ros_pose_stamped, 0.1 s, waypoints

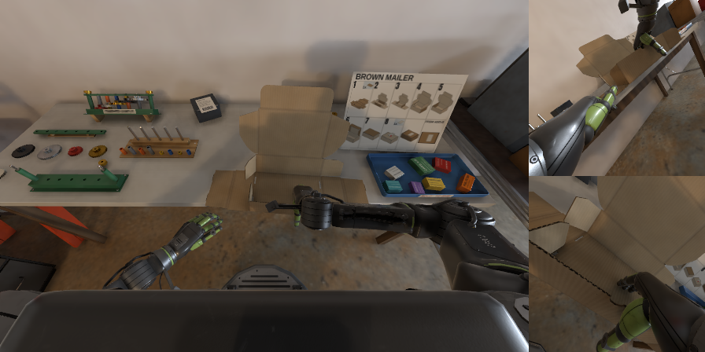R 362 -110 722, 0 0 -100, 100 -9 0, 96, tips 15 -13 123, 21 105 124, 4 106 125, -13 107 122, -28 103 103. L 280 185 672, 37 -36 -86, -73 47 -51, 0, tips 56 -104 74, 21 -104 125, 4 -107 125, -13 -107 122, -29 -104 102. Base. Head 0 55. Camera 90 1 1298, 57 0 -82, 0 -100 0
right_pose: {position: {x: 0.3615, y: -0.1103, z: 0.7223}, orientation: {x: -0.738, y: -0.675, z: 0.001, w: 0.002}}
right_gripper: {position: 0.0960}
right_thumb: {thumb_x: 0.0150, thumb_y: -0.0126, thumb_z: 0.1228}
right_index: {index_x: 0.0213, index_y: 0.1054, index_z: 0.1244}
right_middle: {middle_x: 0.0042, middle_y: 0.1064, middle_z: 0.1254}
right_ring: {ring_x: -0.0126, ring_y: 0.1070, ring_z: 0.1216}
right_little: {little_x: -0.0280, little_y: 0.1034, little_z: 0.1028}
left_pose: {position: {x: 0.2797, y: 0.1854, z: 0.6717}, orientation: {x: -0.451, y: 0.852, z: -0.253, w: 0.084}}
left_gripper: {position: 0.0000}
left_thumb: {thumb_x: 0.0559, thumb_y: -0.1038, thumb_z: 0.0742}
left_index: {index_x: 0.0210, index_y: -0.1041, index_z: 0.1248}
left_middle: {middle_x: 0.0040, middle_y: -0.1068, middle_z: 0.1248}
left_ring: {ring_x: -0.0126, ring_y: -0.1071, ring_z: 0.1220}
left_little: {little_x: -0.0288, little_y: -0.1040, little_z: 0.1024}
base: {forward: 0.0000, left: 0.0000, turn_left: 0.000}
head: {pan: 0.001, tilt: 0.960}

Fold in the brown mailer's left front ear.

right_pose: {position: {x: 0.3569, y: -0.1104, z: 0.7133}, orientation: {x: -0.737, y: -0.676, z: 0.016, w: 0.016}}
right_gripper: {position: 0.0875}
right_thumb: {thumb_x: 0.0151, thumb_y: -0.0127, thumb_z: 0.1228}
right_index: {index_x: 0.0214, index_y: 0.1054, index_z: 0.1246}
right_middle: {middle_x: 0.0049, middle_y: 0.0952, middle_z: 0.1272}
right_ring: {ring_x: -0.0126, ring_y: 0.1071, ring_z: 0.1215}
right_little: {little_x: -0.0280, little_y: 0.1039, little_z: 0.1028}
left_pose: {position: {x: 0.2833, y: 0.1799, z: 0.6442}, orientation: {x: -0.432, y: 0.856, z: -0.253, w: 0.129}}
left_gripper: {position: 0.0006}
left_thumb: {thumb_x: 0.0565, thumb_y: -0.1033, thumb_z: 0.0743}
left_index: {index_x: 0.0206, index_y: -0.1059, index_z: 0.1237}
left_middle: {middle_x: 0.0044, middle_y: -0.1073, middle_z: 0.1248}
left_ring: {ring_x: -0.0132, ring_y: -0.1063, ring_z: 0.1221}
left_little: {little_x: -0.0288, little_y: -0.1043, little_z: 0.1028}
base: {forward: 0.0002, left: 0.0004, turn_left: 0.000}
head: {pan: -0.015, tilt: 0.952}
